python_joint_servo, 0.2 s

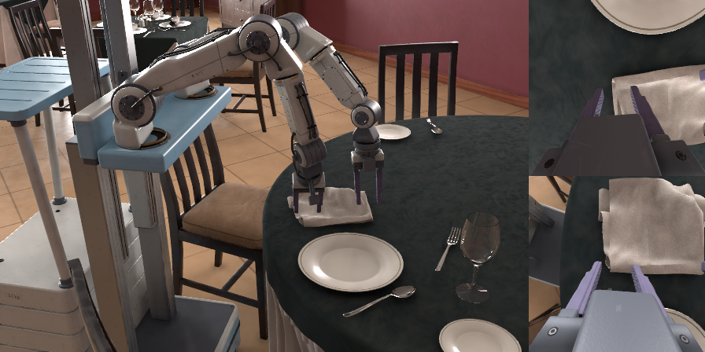R joints -9 58 107 59 31 -151, 655 -19 59, -11 43 -89, 97 24 0, 50. L joints -15 66 72 2 37 -63, 815 40 72, 7 -4 -100, -97 -24 -6, 44. Torso joints 766. Camera 914 -1396 839, -24 87 -44, 97 25 -4
right.servo_j([-0.150, 1.013, 1.872, 1.032, 0.546, -2.636])
right.gripper.move(0.050)
left.servo_j([-0.256, 1.149, 1.264, 0.033, 0.651, -1.102])
left.gripper.move(0.044)
torso.move(0.766)

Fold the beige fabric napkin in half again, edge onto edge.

right.servo_j([-0.269, 0.909, 1.938, 0.980, 0.480, -2.469])
left.servo_j([-0.213, 1.106, 1.301, 0.094, 0.646, -1.191])
